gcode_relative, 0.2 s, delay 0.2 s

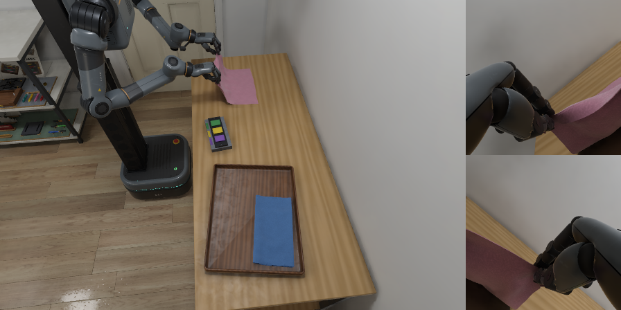R 465 -99 141, 53 0 -85, 84 7 53, 0, tips 16 40 123, 24 50 125, 6 45 124, -14 43 56. L 484 134 134, 53 0 -85, -84 8 -53, 0, tips 16 -37 124, 24 -50 125, 6 -48 125, -14 -42 57. Base. Camera 437 -1127 953, 6 58 -81, 99 -11 -1

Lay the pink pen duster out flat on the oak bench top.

T1 G91 G1 X-13.5 Y0.2 Z-14.0 A-0.2 B-1.5 C-0.1 S0.0
T2 G91 G1 X-12.8 Y-0.5 Z-13.1 A-0.1 B-1.1 C0.0 S0.0
